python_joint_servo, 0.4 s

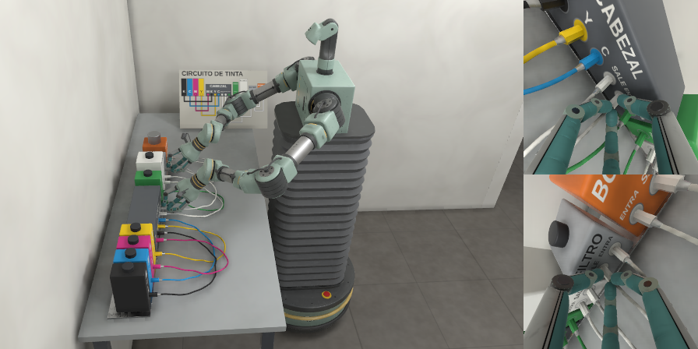R joints 58 8 -77 83 43 -93 -79, 640 14 61, 71 1 -71, -71 0 -71, 10, tips 0 -20 147, 8 4 144, -9 5 145. L joints 64 48 -86 96 44 -61 -94, 640 286 60, 71 0 -70, 70 0 71, 9, tips 0 19 147, 4 -4 144, -12 -5 146. Torso joints 431. Base. Camera 475 1721 1181, -11 -82 -56, -99 10 4
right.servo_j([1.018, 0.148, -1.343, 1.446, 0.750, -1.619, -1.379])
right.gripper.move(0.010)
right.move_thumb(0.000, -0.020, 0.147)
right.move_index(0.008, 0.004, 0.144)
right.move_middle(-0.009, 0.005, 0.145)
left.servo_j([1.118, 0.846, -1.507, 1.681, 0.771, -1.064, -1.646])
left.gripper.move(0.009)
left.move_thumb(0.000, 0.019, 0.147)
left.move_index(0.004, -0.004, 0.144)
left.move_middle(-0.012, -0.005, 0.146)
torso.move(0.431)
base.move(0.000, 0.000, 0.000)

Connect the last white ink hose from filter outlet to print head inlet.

right.servo_j([1.017, 0.169, -1.282, 1.605, 0.881, -1.844, -1.295])
right.gripper.move(0.030)
right.move_index(0.019, 0.011, 0.147)
right.move_middle(-0.023, 0.014, 0.147)
left.servo_j([1.172, 0.916, -1.505, 1.834, 0.888, -1.190, -1.613])
left.gripper.move(0.030)
left.move_thumb(0.000, 0.020, 0.146)
left.move_index(0.021, -0.012, 0.147)
left.move_middle(-0.020, -0.013, 0.147)
base.move(0.001, 0.000, -0.001)
